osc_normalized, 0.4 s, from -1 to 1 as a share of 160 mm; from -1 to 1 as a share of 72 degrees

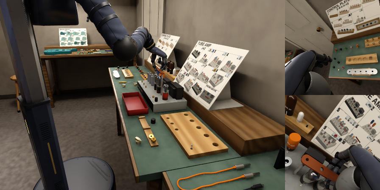R 486 -287 191, 0 1 -100, 86 -52 0, 17, tips 15 31 124, 24 62 125, 6 63 125, -10 43 55, -22 42 51. L 459 330 454, 0 0 -100, -100 0 0, 96, tips 15 12 123, 21 -106 124, 4 -106 125, -13 -107 122, -28 -104 102. Base. Camera -291 -955 450, 64 66 -38, 72 -69 0

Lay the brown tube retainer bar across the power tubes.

[0.002, 0.000, -0.081, 0.000, 0.000, 0.000, 0.95, 0.000, 0.000, 0.000, 0.000, 0.000, 0.000, 0.000, 0.000, 0.000, 0.000, 0.000, 0.000, 0.000, 0.000, 0.000, 0.000, 0.000, 0.000, 0.000, 0.000, 0.000, -1.00, 0.000, 0.000, 0.000, 0.000, 0.000, 0.000, 0.000, 0.000, 0.000, 0.000, 0.000, 0.000, 0.000, 0.000, 0.000, 0.000, 0.000, 0.000]
